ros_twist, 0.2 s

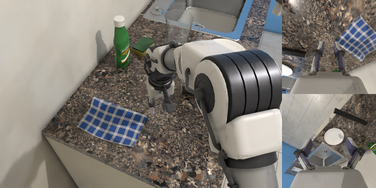R 681 -249 314, 0 0 -100, 0 100 0, 96. L 627 201 96, 0 0 -100, 13 99 0, 30. Camera 194 397 738, 61 -19 -77, -33 -94 -3

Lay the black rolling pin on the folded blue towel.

right_twist: {linear: {x: 0.000, y: 0.000, z: 0.000}, angular: {x: 0.00, y: 0.00, z: 0.00}}
right_gripper: {position: 0.096}
left_twist: {linear: {x: 0.063, y: -0.105, z: 0.000}, angular: {x: -0.10, y: -0.06, z: -1.31}}
left_gripper: {position: 0.030}
